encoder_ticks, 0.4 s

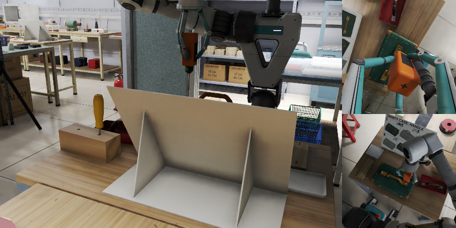R joints 127 55 -94 113 -64 104 60, 406 -190 1068, -3 0 -100, -100 0 3, 37, tips 0 -18 198, 25 14 199, -23 13 199. Torso joints 261. Camera 1371 243 1222, -84 -43 -32, -46 89 1
3491,2676,983,3331,1314,3226,2732,37,0,-18,198,25,14,199,-23,13,199,261

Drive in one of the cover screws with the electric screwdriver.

3482,2682,981,3333,1311,3219,2727,22,0,4,191,-14,-5,182,16,-5,182,261
